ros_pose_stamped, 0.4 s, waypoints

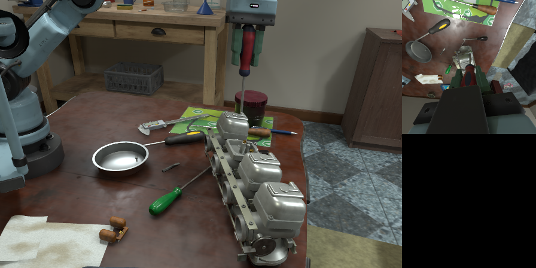R 454 -230 253, -12 -12 -99, 90 -43 -6, 32. Camera 26 -741 424, 47 74 -48, 85 -52 3
pose: {position: {x: 0.4535, y: -0.2301, z: 0.2526}, orientation: {x: 0.840, y: 0.536, z: -0.084, w: 0.019}}
gripper: {position: 0.0315}

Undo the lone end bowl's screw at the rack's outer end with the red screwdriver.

pose: {position: {x: 0.4545, y: -0.2313, z: 0.2552}, orientation: {x: 0.580, y: 0.809, z: -0.096, w: -0.006}}
gripper: {position: 0.0219}
